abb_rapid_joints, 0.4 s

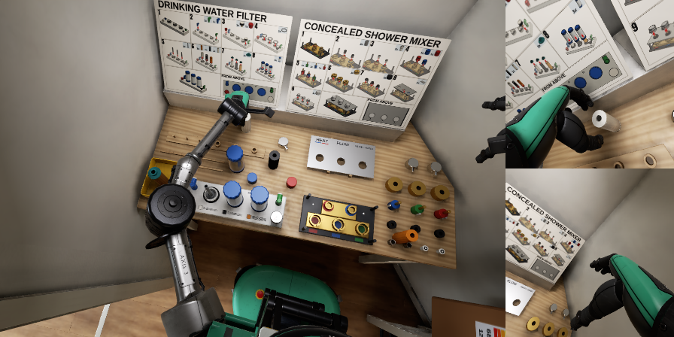R joints -30 138 47 95 94 -53 49, 586 -208 465, 21 0 -98, 98 0 21, 96, tips 15 -12 123, 21 106 124, 4 106 125, -13 107 122, -28 104 102. L joints 93 41 -115 56 82 -38 37, 678 359 126, 0 0 -100, -98 -20 0, 57, tips 15 -11 124, 23 -82 125, 7 -82 125, -10 -40 66, -21 -39 60. Torso joints 332. Base. Camera 204 191 1023, 30 9 -95, 25 -97 -1
T_ROB_R: MoveAbsJ [-30.3,138.1,47.4,94.5,94.0,-52.8,48.8], vmax, fine, tool0;
T_ROB_R: g_MoveTo 96.0;
T_ROB_R: Set_thumb [15.0,-12.0,123.1];
T_ROB_R: Set_index [21.1,105.7,124.2];
T_ROB_R: Set_middle [4.0,106.2,125.3];
T_ROB_R: Set_ring [-12.5,106.7,121.6];
T_ROB_R: Set_little [-28.1,104.4,102.2];
T_ROB_L: MoveAbsJ [93.4,40.8,-114.9,55.6,82.3,-38.1,37.4], vmax, fine, tool0;
T_ROB_L: g_MoveTo 56.6;
T_ROB_L: Set_thumb [15.2,-10.7,124.3];
T_ROB_L: Set_index [23.5,-82.2,125.2];
T_ROB_L: Set_middle [6.5,-82.5,125.3];
T_ROB_L: Set_ring [-9.6,-40.1,65.8];
T_ROB_L: Set_little [-21.3,-38.9,59.7];
Set_torso [331.6];
Set_base [0.0,0.0,0.0];

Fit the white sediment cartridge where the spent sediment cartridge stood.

T_ROB_R: MoveAbsJ [-30.3,138.0,47.4,94.5,94.1,-52.8,48.7], vmax, fine, tool0;
T_ROB_L: MoveAbsJ [92.9,39.8,-114.6,54.4,82.3,-37.9,37.4], vmax, fine, tool0;
T_ROB_L: g_MoveTo 56.4;
T_ROB_L: Set_thumb [15.2,-9.9,124.3];
T_ROB_L: Set_index [23.9,-81.9,125.2];
T_ROB_L: Set_middle [6.5,-82.2,125.2];
T_ROB_L: Set_ring [-9.7,-40.1,65.9];
T_ROB_L: Set_little [-21.1,-38.9,59.7];
